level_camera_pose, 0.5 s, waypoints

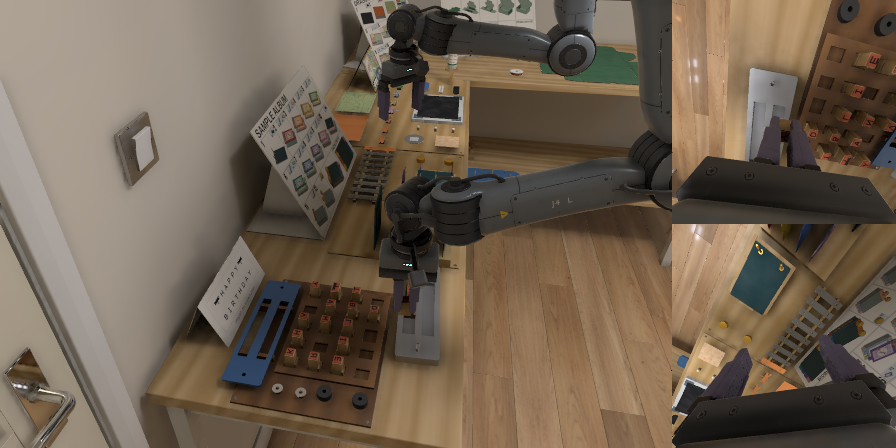R 150 526 1220, 0 100 0, -84 0 -55, 94. L 111 651 667, 0 100 -1, -99 0 17, 15. Base. Camera 735, -1 58 81, 100 2 0
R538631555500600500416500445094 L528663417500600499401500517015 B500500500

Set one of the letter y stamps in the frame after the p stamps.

L531670421500600500401500517000
